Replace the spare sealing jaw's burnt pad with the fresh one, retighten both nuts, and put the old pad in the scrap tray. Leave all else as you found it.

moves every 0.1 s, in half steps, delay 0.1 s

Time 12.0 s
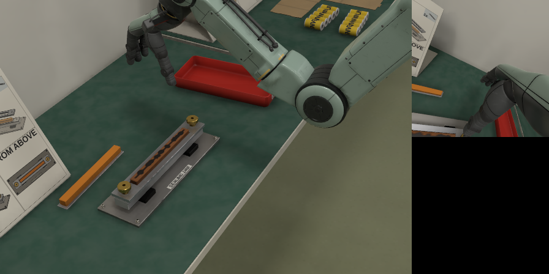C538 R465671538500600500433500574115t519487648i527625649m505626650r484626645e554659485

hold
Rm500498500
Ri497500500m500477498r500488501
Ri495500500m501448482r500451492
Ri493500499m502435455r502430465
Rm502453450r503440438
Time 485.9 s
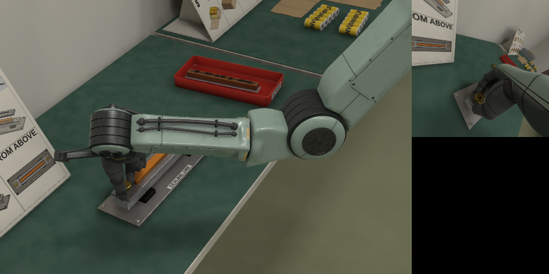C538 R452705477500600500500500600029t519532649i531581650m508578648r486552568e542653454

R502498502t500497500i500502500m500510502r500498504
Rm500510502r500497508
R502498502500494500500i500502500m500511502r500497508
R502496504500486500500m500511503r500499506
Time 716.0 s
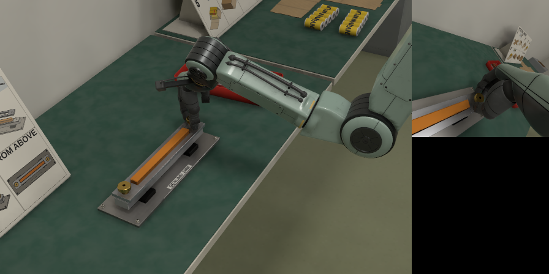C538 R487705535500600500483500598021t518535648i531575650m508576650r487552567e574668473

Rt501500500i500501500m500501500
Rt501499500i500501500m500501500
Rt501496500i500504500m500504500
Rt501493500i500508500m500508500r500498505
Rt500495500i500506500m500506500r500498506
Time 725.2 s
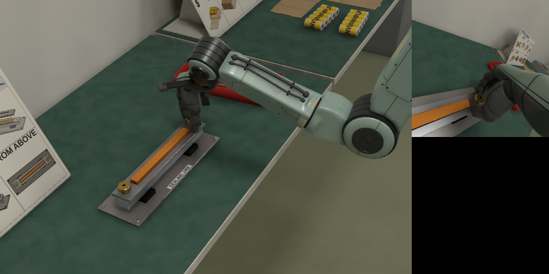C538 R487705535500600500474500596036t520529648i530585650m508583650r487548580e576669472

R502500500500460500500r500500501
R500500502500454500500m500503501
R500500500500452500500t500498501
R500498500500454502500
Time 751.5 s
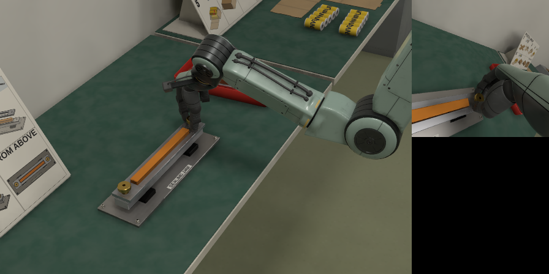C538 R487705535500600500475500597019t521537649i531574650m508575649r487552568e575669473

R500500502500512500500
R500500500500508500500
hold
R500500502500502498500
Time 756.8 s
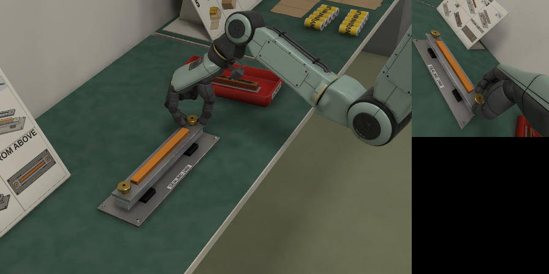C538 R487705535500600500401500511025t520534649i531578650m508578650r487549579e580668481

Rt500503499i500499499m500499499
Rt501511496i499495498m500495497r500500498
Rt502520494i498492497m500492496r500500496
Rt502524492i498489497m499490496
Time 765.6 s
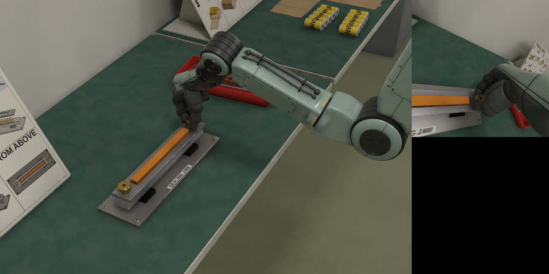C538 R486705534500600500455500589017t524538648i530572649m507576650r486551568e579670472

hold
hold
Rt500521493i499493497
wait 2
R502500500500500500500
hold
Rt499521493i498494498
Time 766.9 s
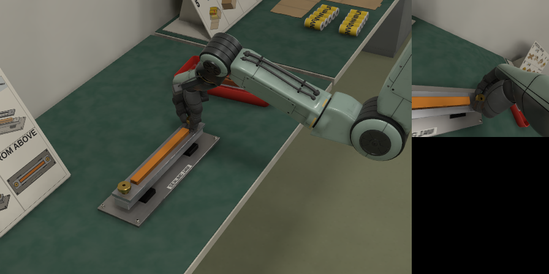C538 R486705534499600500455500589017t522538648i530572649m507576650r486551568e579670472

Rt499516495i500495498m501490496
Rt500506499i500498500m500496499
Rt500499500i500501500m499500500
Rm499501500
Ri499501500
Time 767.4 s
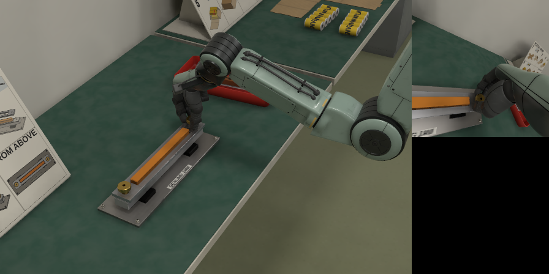C538 R486705534499600500455500590020t522536649i530572649m507577650r486551568e579670472

Rt500500499i500501500m500501500
R502500500t500498500i500503500m500503500
Rt499493500i500508500m501507500r500499503
Rt498493500i500510501m501506500r500499506
Ri500507501m501502500r501499506
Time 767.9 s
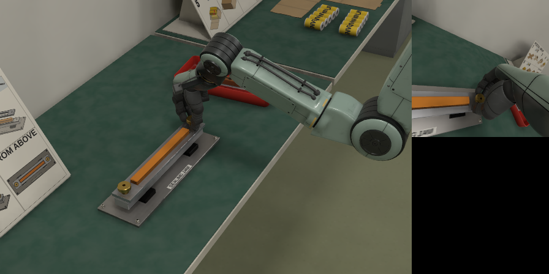C538 R486705534499600500456500590033t521530648i530580649m507584650r486550571e579670472

Rt499499500i501503501r501499507
R502500502500496500500t499500500m501499500r500499506
R504500504500488498500m500501500r500499505
R504498502500480498500t500499500m500501500
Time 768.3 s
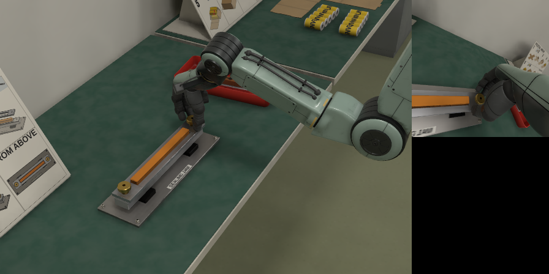C538 R487705535500600500452500588035t520529648i531583650m508583650r486549579e579670472

R502498502500472500500i500501500m500501500
R500498502500464502500
R500500500500458502500
R500500500500454500500
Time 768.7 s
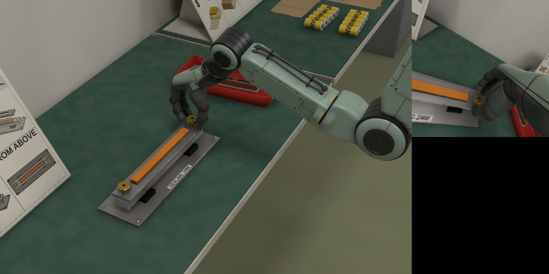C538 R487705535500600500430500572037t520528648i531584650m508584650r487549579e582670473

R500500500498452500500
R500500500498454500500
R502500500500454500500t500501500i500499500m500499500
R502500500500460502500
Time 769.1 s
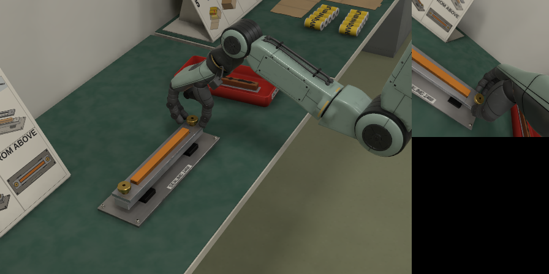C538 R487705535501600500409500542037t520528648i531584650m508584650r487549579e582670476

R500500502500466502500
R500500502498474500500
R500500500498482500500
R500500500500492500500
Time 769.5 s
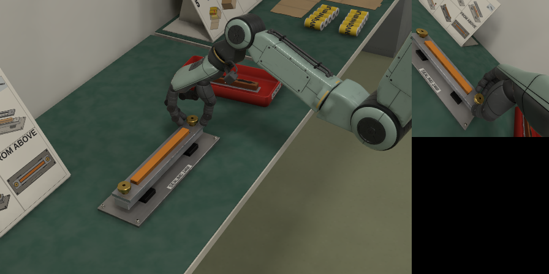C538 R487705535500600500403500522035t520529648i531583650m508583650r487549579e581669479

R500500500500498500500
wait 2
Rt500502500i500498500m500498500
Rt500504499i500497499m500497499
Rt500499500i500499500m500499500
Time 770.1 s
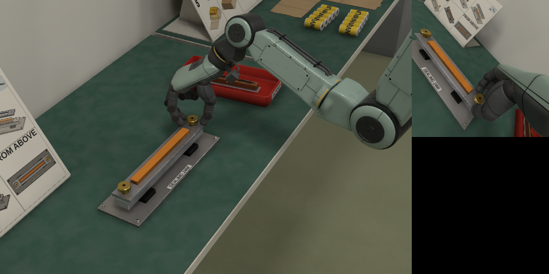C538 R487705535500600500402500521034t520530648i531582650m508582650r487549579e581669479

Rt500501500i500499500m500499500
Rt500507499i499496499m500497499r500500498
Rt500501500i500498500m500498500r500499500
Rt500502500i500496500m500496500
Rt500496501m500497501r500500501
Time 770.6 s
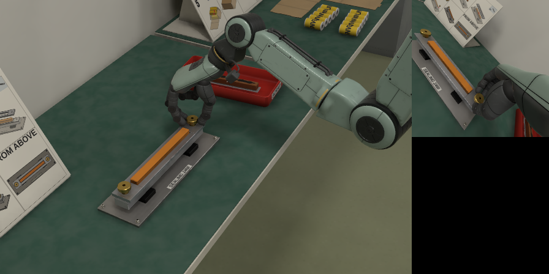C538 R487705535500600500402500521027t520534648i531579649m508579649r487548579e581669479

Ri500496501m500496501
Ri500496500m500496500
Ri500495500m500495500
Rt500510498i499496498m500496498r500500499
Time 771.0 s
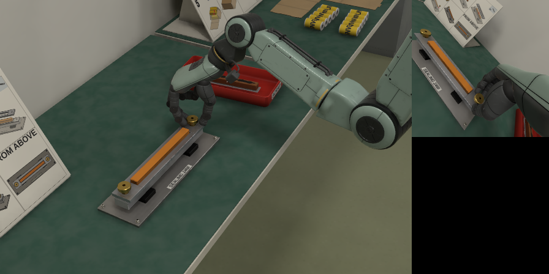C538 R487705535500600500402500521025t520531649i531575650m508575650r487549579e581669479

Rt501519495i499493497m500492496r500500496
Rt502526493i498490496m499490495
Rt502522493m499490495r500500496
Rt502522493i498488496m499489495r500500497
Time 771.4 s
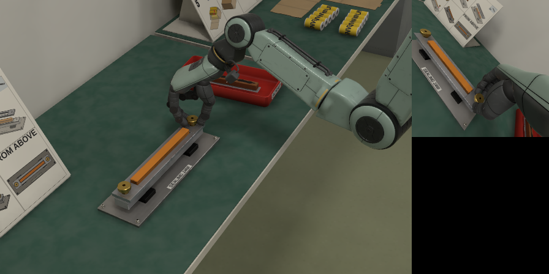C538 R487705535500600500402500521018t520536648i531574649m508573649r487549576e581669479

Rm500488495r500500497
Rr500501497
Rr500501497
hold
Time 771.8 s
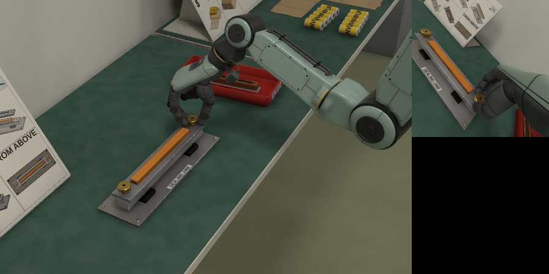C538 R487705535500600500402500521018t520536648i531574649m508573649r487549572e581669479

Rr500501497
hold
hold
Rr500501498
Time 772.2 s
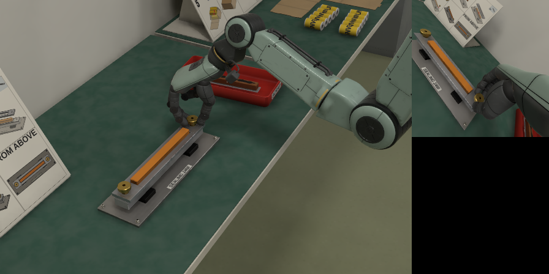C538 R487705535500600500402500521018t520536648i531573649m508573649r487550569e581669479

R502498500500502500500
R502498500500506500500
R500498500500508500500
R502498500500508500500
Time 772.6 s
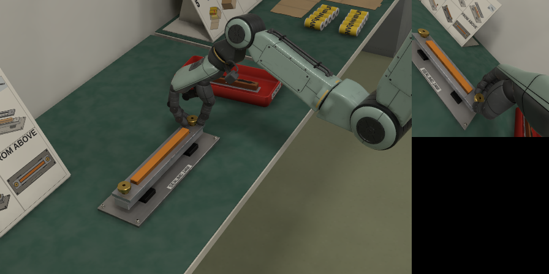C538 R487705535500600500403500525018t520536648i531573649m508573649r487551567e581669479

R502498500500508500500
R502500500500510500500
R500500500500510500500
R500498500500510500500
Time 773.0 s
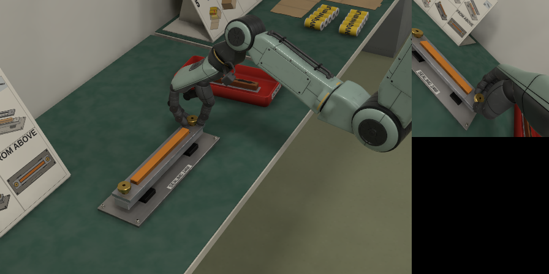C538 R487705535500600500405500532018t518536648i531573649m508574649r487551567e582670478

R502498502500508500500
R502498500500508500500
R500498500502510500500
R502498502502510500500
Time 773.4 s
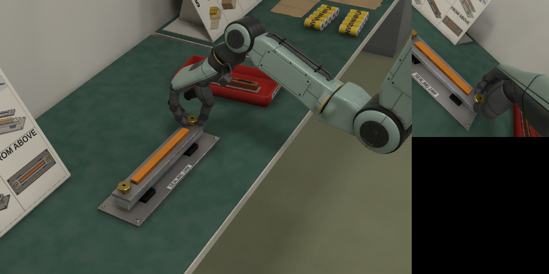C538 R487705535500600500407500538018t517536648i531572649m508574650r487551567e582670477

R502498502500510500500t506522493i498490497
R502498502500510498500
R502498500500510500500
R502500500500508500500
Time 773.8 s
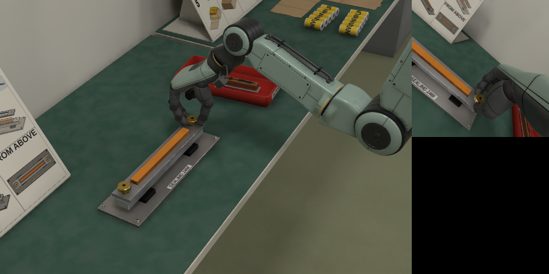C538 R487705535500600500410500544018t517536648i531572649m509574650r487551567e583670476

R502500502500506500500
Rt508522493
R502500502500504500500
hold
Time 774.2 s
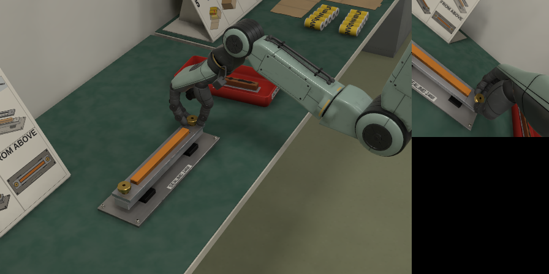C538 R487705535500600500411500546018t516536648i531572649m509574650r487551567e583670475

R502500502500504498500t509522493
R502500502500506498500
hold
R502500502500504500500t510523493m499486494
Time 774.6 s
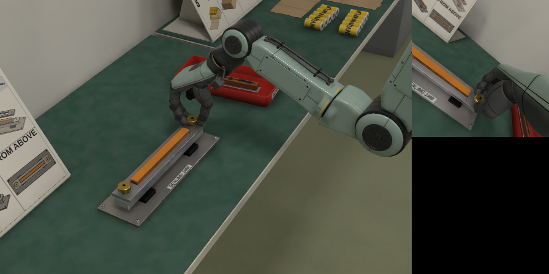C538 R487705535500600500412500548018t516536648i531572649m509575650r487551567e583670475

hold
R502500502500504500500
Rt511523493m498486494
hold
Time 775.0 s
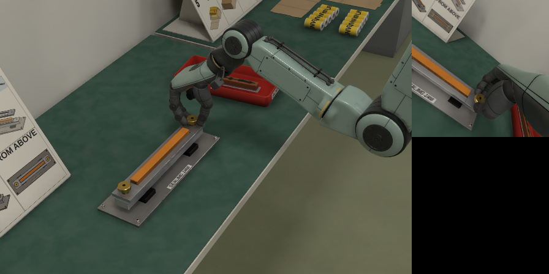C538 R487705535500600500413500549018t516536648i531572649m509574650r487551567e583670475

hold
Rt512523492i498490496
R502500502
hold
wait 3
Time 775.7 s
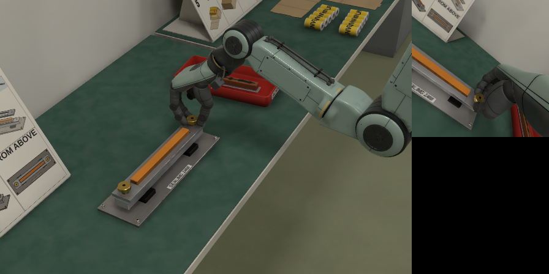C538 R487705535500600500413500549017t519537648i532573649m507573649r487551567e583670475

Rt511522493i497488496m500488495
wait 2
R500500500500504500500
hold
R500500500500506500500
R500500500500508500500
R500498500500508500500
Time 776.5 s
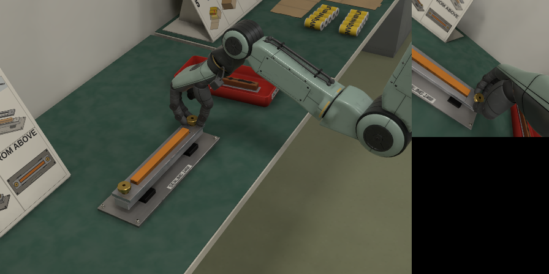C538 R487705535500600500414500551018t518537648i532573649m507573649r487551567e583670475

R500500500500506500500t512523493i497487496
R500500500500506500500
R500500500500506498500
R502500500500506498500t501521493
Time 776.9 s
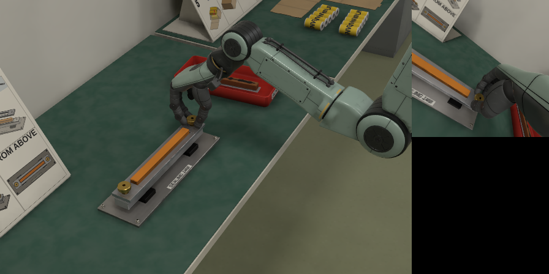C538 R487705535500600500416500555016t527538648i531572649m507573649r487551567e583670475

hold
hold
Rt500521493i497489496
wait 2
Rt500512496i499494498m500493497
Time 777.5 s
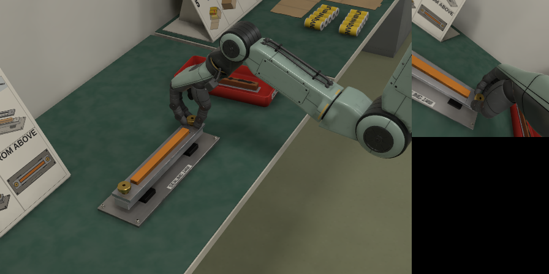C538 R487705535500600500417500556018t525536648i531573650m507574650r487551567e583670474

Rt500501500i500499500m500499500
Rt500499500i500501500m500501500
R502500502500500500500
Rt501500500i500501500
Rt500499500i500501500m500501500
Rt500496500i500504500m500504500
Rt500496499m500505499
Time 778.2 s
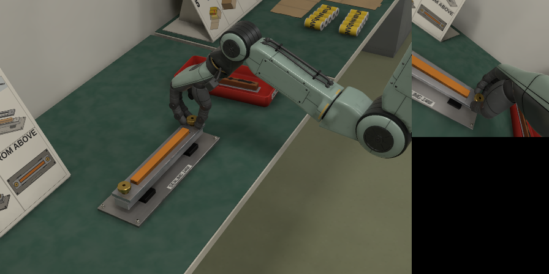C538 R487705535500600500417500556023t526534648i532576650m507576650r487551567e583670474

Ri499504499
Rt498500500i500503500m500502500r500499504
Rt496498501i500504500m501503501r500497507
Rt495495501i500506501m501505501r500497508
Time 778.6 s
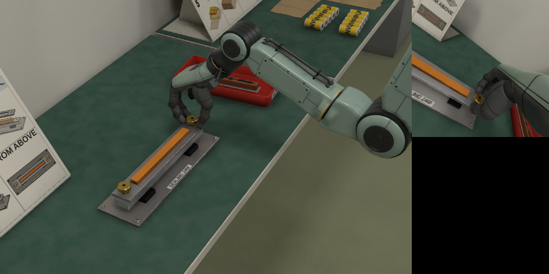C538 R487705535500600500417500556030t524531648i531580650m507581650r487550571e583670474

Rm501505500r500499507
Rt497497500r500500505
Rr500500504
hold
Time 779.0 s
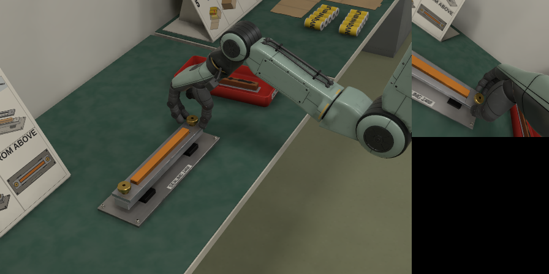C538 R487705535500600500417500556039t520527649i531585650m508586650r487548578e583670474

R500498500t500499500i500502500m500501500
hold
R500494500t500499500i500501500
R500486500
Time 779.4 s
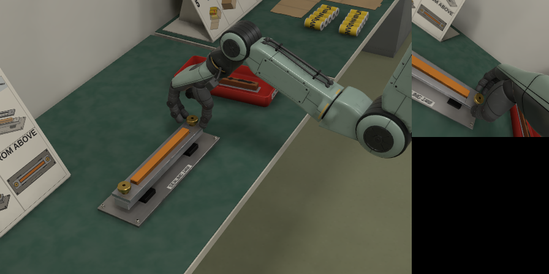C538 R487705535500600500417500556041t520526649i531587650m508586650r487548579e583670475

R500476500
R500462500
R502454500t500499500i500501500m500501500
R504450500
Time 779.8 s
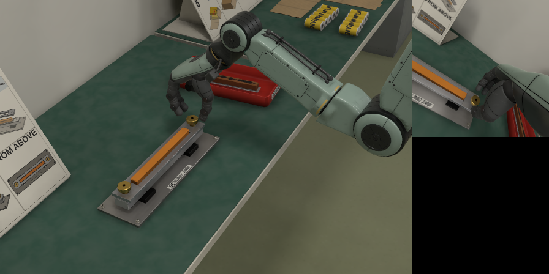C538 R487697535500600500417500556042t520526649i531587650m508587650r487548579e581670476

R510450501t500497500i500503500m500503500
R516452501t500494500i500505500m500505500
R522454504t500497500i500502500m500502500
R530456506t500495500i500504500m500504500
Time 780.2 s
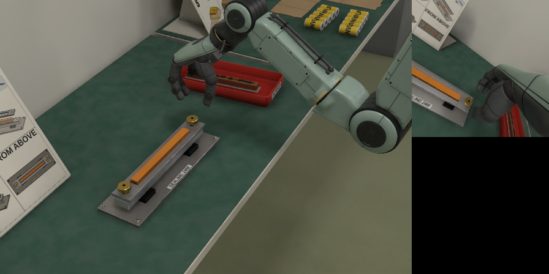C538 R491686535500600500417500556050t520521649i531591650m508591650r487548579e580669477

R534456507t500498500i500501500m500501500
R536458507t500495500i500505500m500505500
R533460509t500499500i500501500m500502500
R531464509t500496500i500504500m500504500
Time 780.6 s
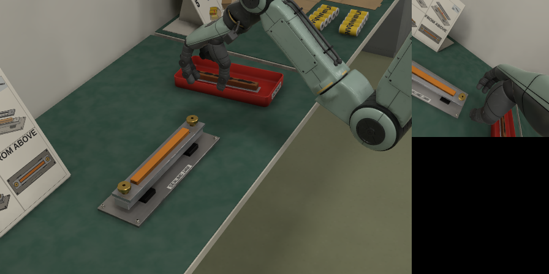C538 R498677537500600500417500556058t519518649i531594650m508595650r487548579e581669479

R526470506t500498500i500501500m500501500
R518478503t500495500i500505500m500504500
R510488503t500493500i500507500m500507500
Rt500490500i500510500m500510500
